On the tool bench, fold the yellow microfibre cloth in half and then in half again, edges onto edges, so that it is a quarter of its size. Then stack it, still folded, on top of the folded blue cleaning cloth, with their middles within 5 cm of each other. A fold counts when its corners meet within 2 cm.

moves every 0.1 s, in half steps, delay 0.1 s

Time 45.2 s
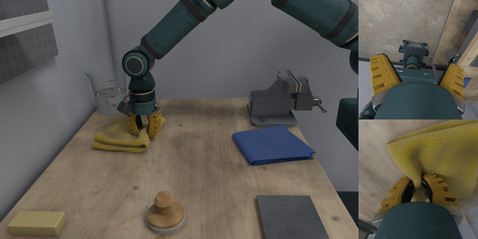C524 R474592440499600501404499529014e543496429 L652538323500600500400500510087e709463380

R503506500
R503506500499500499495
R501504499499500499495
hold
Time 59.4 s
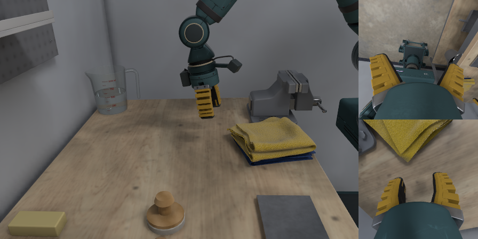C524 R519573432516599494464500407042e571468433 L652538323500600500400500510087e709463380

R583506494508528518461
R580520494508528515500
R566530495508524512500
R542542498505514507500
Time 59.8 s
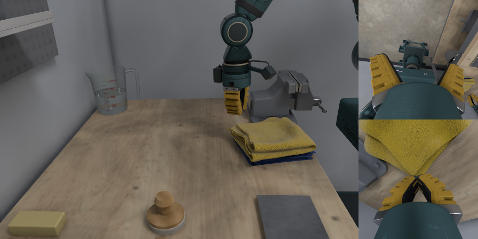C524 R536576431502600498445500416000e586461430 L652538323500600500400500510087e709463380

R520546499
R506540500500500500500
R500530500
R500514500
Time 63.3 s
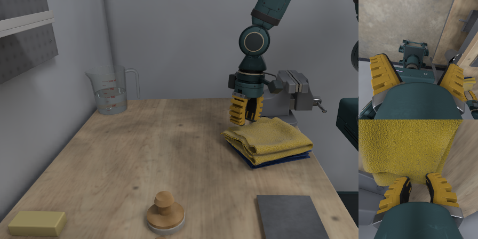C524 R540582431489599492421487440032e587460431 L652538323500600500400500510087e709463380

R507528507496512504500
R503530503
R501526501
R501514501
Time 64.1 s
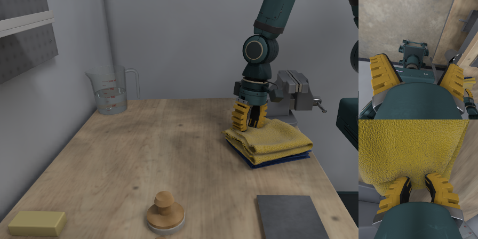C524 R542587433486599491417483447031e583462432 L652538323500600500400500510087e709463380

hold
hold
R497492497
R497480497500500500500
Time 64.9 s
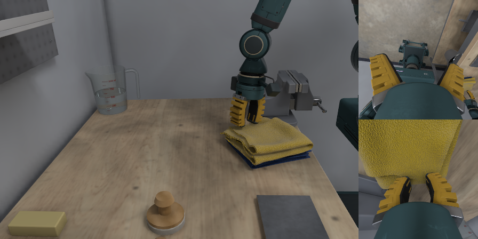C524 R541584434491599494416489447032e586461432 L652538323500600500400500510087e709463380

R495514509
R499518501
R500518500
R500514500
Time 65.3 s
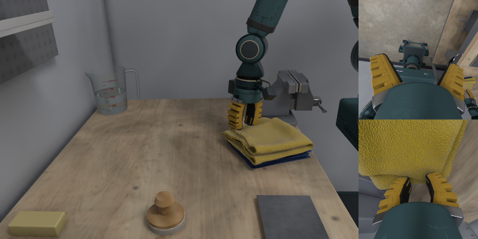C524 R540587435492599494416490447032e582463432 L652538323500600500400500510087e709463380

hold
hold
hold
R500504500500500500504
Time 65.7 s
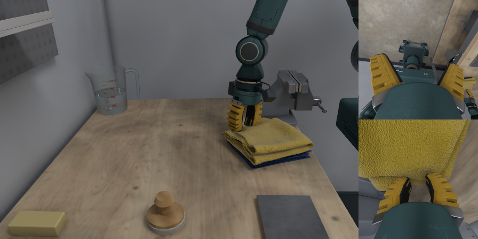C524 R540588435491599494416490447032e580463432 L652538323500600500400500510087e709463380

R500504500500500503508
R499504499
R497504497501500499512
R496506496
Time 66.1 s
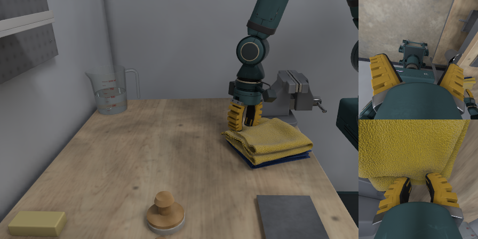C524 R540588435490599494416489447035e581463432 L652538323500600500400500510087e709463380

R494506495501500499505
R494504495501500499500
R496506496500500497497
R496506496
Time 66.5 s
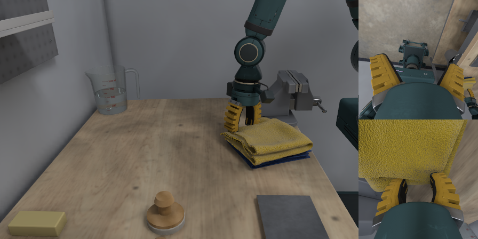C524 R539588434492600495416491447048e580464432 L652538323500600500400500510087e709463380

R496506496501500499500
hold
hold
R497506497499500501490
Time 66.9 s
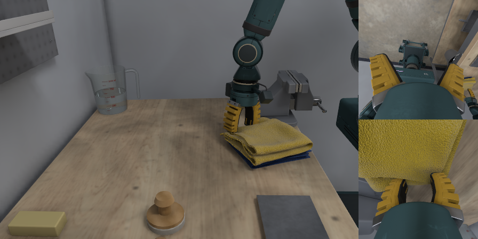C524 R538588434493600496416492447048e579464432 L652538323500600500400500510087e709463380

R497506497499500501490
R500506497500500500507
hold
hold
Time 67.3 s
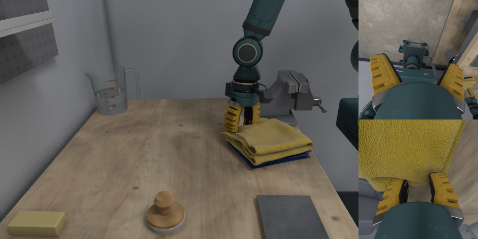C524 R538588434493600495416492447042e579464432 L652538323500600500400500510087e709463380

R497504497
R497502497500500500497
R497500497
R497494497501500501503
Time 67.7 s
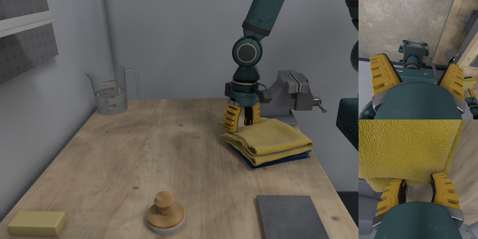C524 R538588434493600495416492447049e579464432 L652538323500600500400500510087e709463380

R497478497
R497462497500498500510
R493462499497488495500
R486472498495476490505
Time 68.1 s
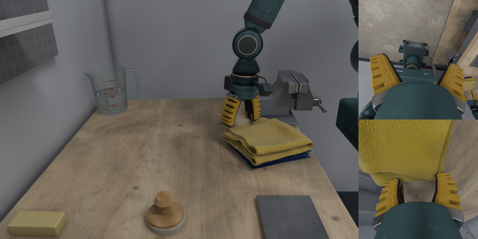C524 R537582433494600495417492445062e584462432 L652538323500600500400500510087e709463380

R467482495495470488500
R454488491495468485505
R449492492495466485500
R446494492495466485503
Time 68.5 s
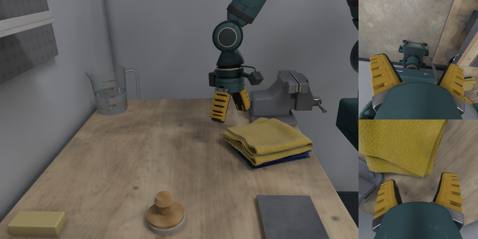C524 R530578432505599491431497428074e581463432 L652538323500600500400500510087e709463380

R447498490495466485500e449530509
R451502491495466488503
R453508496495466488500
R451514491495464488503
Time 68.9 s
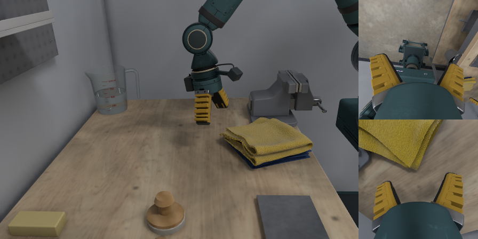C524 R518578430519598491453501412081e570469433 L652538323500600500400500510087e709463380

R453522493495466488500
R453528496495466488503
R460530497497470489500
R466526496497474492500
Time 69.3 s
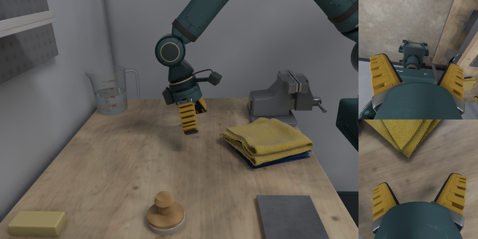C524 R508583429530595494477501403087e558479434 L652538323500600500400500510087e709463380

R481516497498484496500
hold
R500500500500500500500
hold
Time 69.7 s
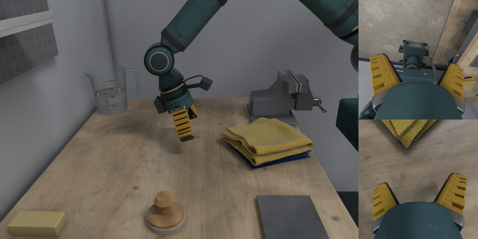C524 R504586428534594496487500401087e552485435 L652538323500600500400500510087e709463380

hold
R517484499500502506500
R537468498502504513494
R552458496502506518500
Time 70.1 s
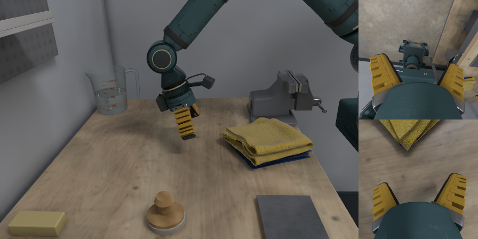C524 R507584428531595496486500401087e553483434 L652538323500600500400500510087e709463380

R565458493504508520490
R579470493503510521500
R590486492500510521500
R596500495497508521500
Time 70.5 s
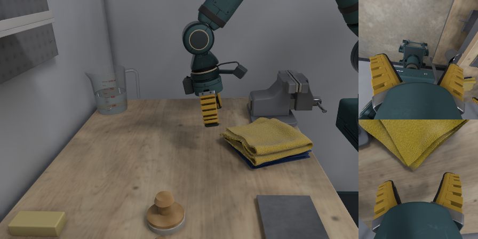C524 R522576427516599496480499402078e570469432 L652538323500600500400500510087e709463380

R588506495495506517500
R554506497498504509500
R517502499499502501497
hold
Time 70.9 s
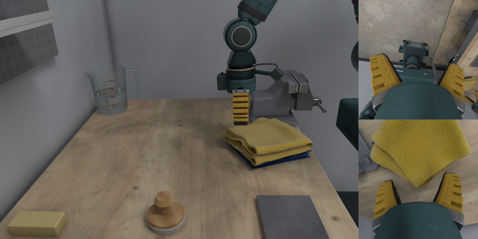C524 R537577426505600494476495403078e585461430 L652538323500600500400500510087e709463380

Re496500510
hold
hold
Re500502508
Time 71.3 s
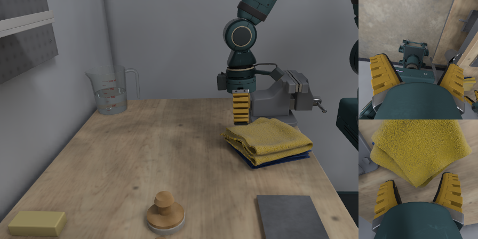C524 R537577426505600493476495403075e585461432 L652537323500600500400500510087e709463380

hold
hold
Re499500510
hold
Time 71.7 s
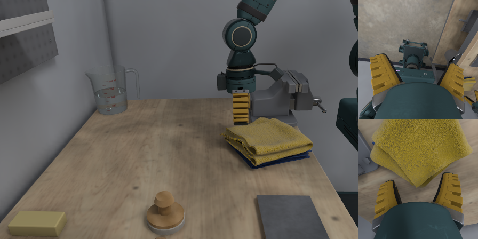C524 R537577426505600493476495403075e585461433 L652538323500600500400500510087e709463380

Re499502513
hold
Re501502511
hold
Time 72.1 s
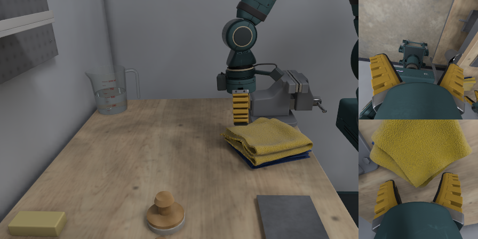C524 R537577426505600493476495403075e585461435 L652538323500600500400500510087e709463380

Re499500513
hold
Re499502516
hold
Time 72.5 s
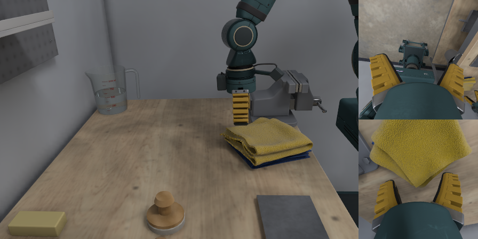C524 R537577426505600493476495403075e585462437 L652537323500600500400500510087e709463380

Re500504518
Re499504526
Re499504528
Re500506527
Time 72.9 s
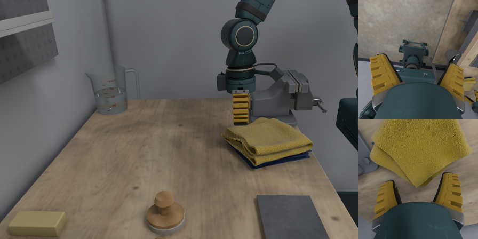C524 R537577426505600493476495403075e585462442 L652537323500600500400500510087e709463380

Re500508530
Re498508536
Re498510538
Re497512540
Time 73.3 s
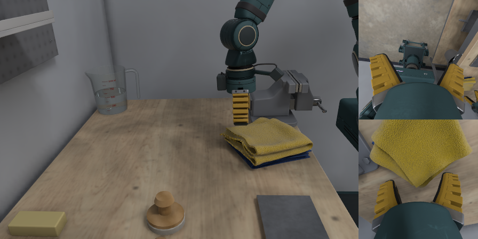C524 R537577426505600493476495403075e585464449 L652537323500600500400500510087e709463380

Re497514543
Re497518546
R518510500500502506500e509510535
R545522497498506514500e526494513
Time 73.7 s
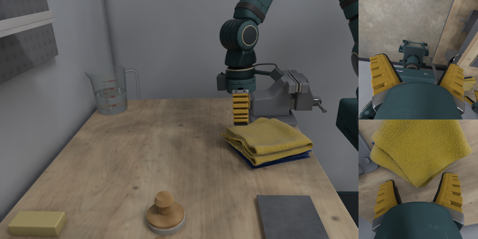C524 R537577426505600493476495403075e584467458 L652538323500600500400500510087e709463380

R548534497496506513500e515488484
R527546497
R507544498
R500532500
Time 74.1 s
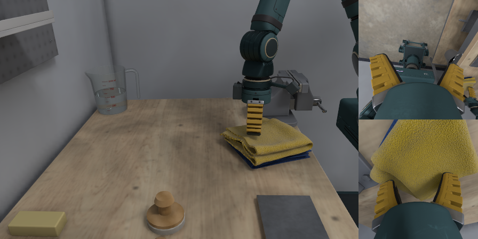C524 R545586425498600492473492404075e585466455 L652538323500600500400500510087e709463380

R501516501
R503506500499500501497
hold
hold
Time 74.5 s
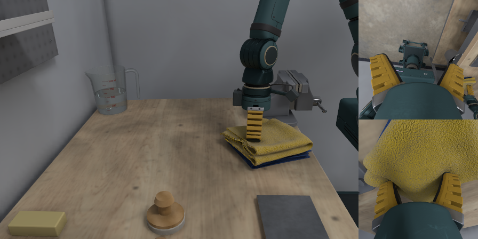C524 R545589425497600491473491404076e581466452 L652538323500600500400500510087e709463380

hold
hold
hold
R500502500500500500503
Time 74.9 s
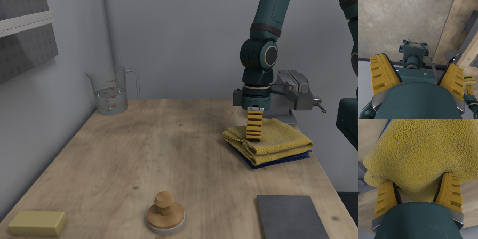C524 R545589425497600491474491404075e581466451 L652538323500600500400500510087e709463380

R500502500500500500506
R501504499
R500504494500500500509
R500504494
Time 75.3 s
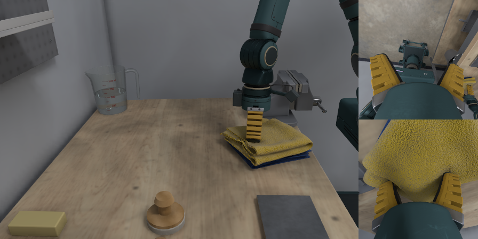C524 R545589425497600492474491404082e581466451 L652538323500600500400500510087e709463380

R497504495500500500503
R498504493
R498502493
R498502493501500499500
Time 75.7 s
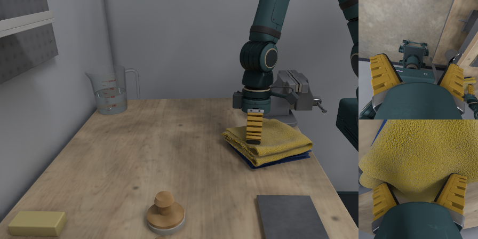C524 R545590424498600492474492404087e579467449 L652538323500600500400500510087e709463380

R498502496
R500502497
hold
hold
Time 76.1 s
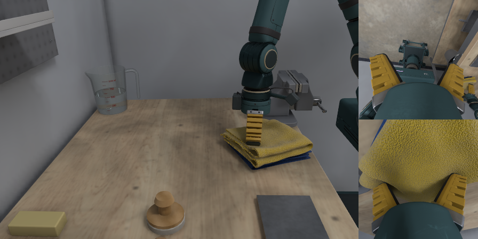C524 R544590423498600493474492404087e578467448 L652538323500600500400500510087e709463380

R500488500
R499472499
R496458502
R487450502
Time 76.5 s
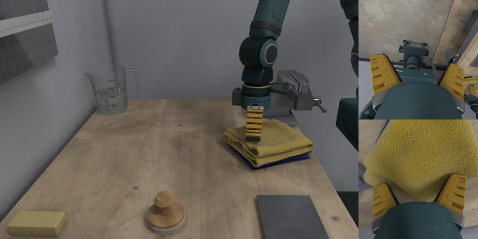C524 R544586423498600493474492404087e581466450 L652538323500600500400500510087e709463380

R466462505501496490500e504504522
R445482507502492480500e464512489
R435492507503490479500e447520485
R437494508502490483500e447534514
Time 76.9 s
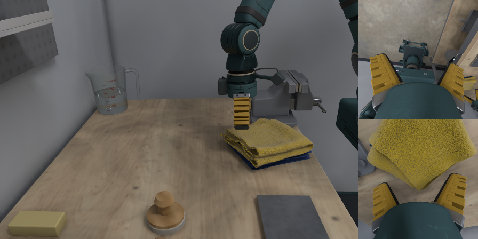C524 R535579424508600494477496403087e582467454 L652538323500600500400500510087e709463380

R440496511502492486500e444550544
R431502511502492483500e435566555
R417510512500492482500
R417520509500494482500
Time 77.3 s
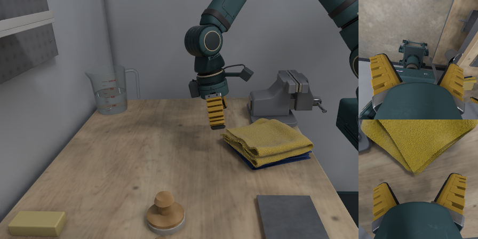C524 R521579426521598496483499401087e570477462 L652537323500600500400500510087e709463380

R431526508499496483500
R448526507498496487500
R461524505500498492500
R475516501
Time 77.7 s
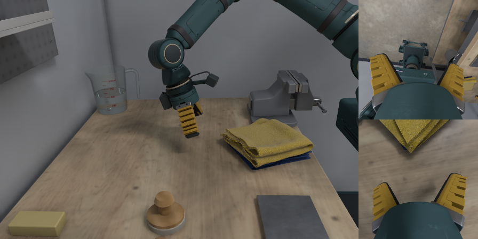C524 R506584428533594495487500401087e555495467 L652538323500600500400500510087e709463380

R490506499500500500500
hold
hold
R501496501
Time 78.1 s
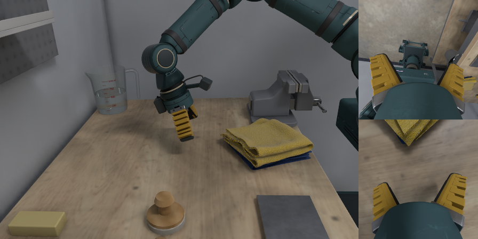C524 R504586428534594496487500401087e552499467 L652538323500600500400500510087e709463380

R511478499501500511500
R525458496503500521500e550428486
R542446492504500528500e571404472
R549444490503500530500e586398461
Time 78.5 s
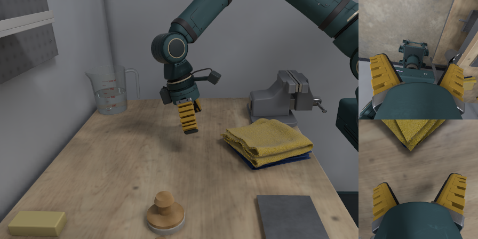C524 R508580428523597497486500401087e557491466 L652537323500600500400500510087e709463380

R549456493503500524500
R546470493502500518500
R544476493502500515500e559458485
R542480495501500511500e549478511
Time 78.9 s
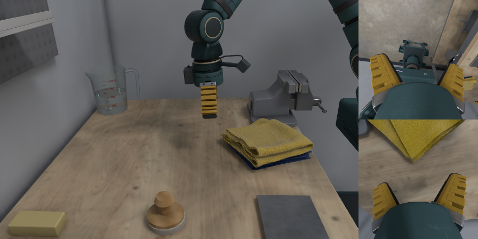C524 R519571426505600500487500401087e575472457 L652538323500600500400500510087e709463380

R531486498500500508500e538486515
R517494499
hold
hold
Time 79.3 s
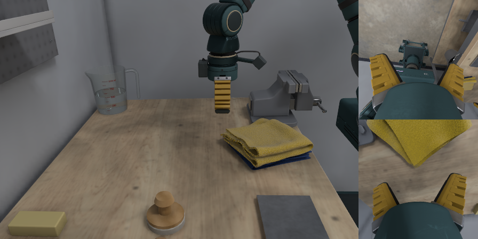C524 R524568425500600500486500401087e583468458 L652538323500600500400500510087e709463380

hold
hold
hold
hold
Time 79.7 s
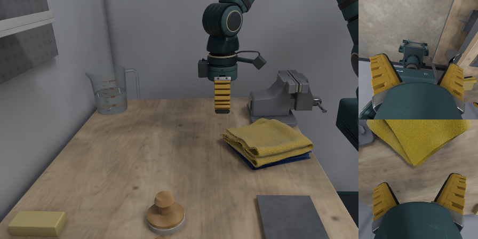C524 R524568425500600500487500401087e583468458 L652538323500600500400500510087e709463380

hold
hold
hold
hold
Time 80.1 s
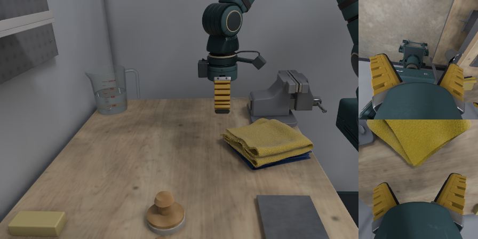C524 R524568425500600500487500401087e583468458 L652538323500600500400500510087e709463380

hold
hold
hold
hold
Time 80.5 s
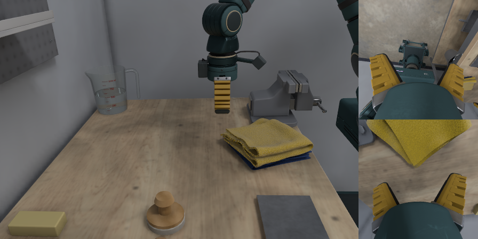C524 R524568425500600500487500401087e583468458 L652538323500600500400500510087e709463380

done
